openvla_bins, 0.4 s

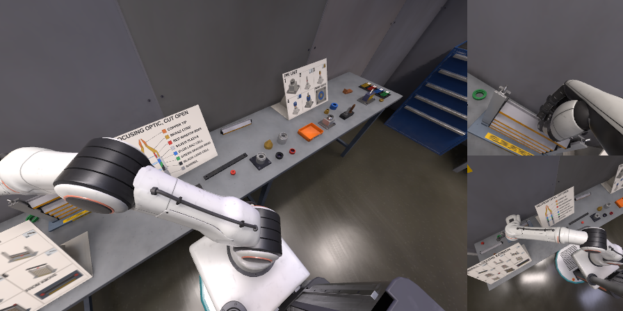R -680 121 659, -1 56 83, -49 -73 48, 0, tips 21 58 176, 33 75 178, 9 77 177, -14 61 79, -32 59 72. Base. Head -34 52. Camera 778, 0 -62 -79

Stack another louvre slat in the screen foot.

127 130 132 128 128 128 0 128 128 128 128 128 128 128 128 128 128 128 128 128 128 128 128 128 128 128 128
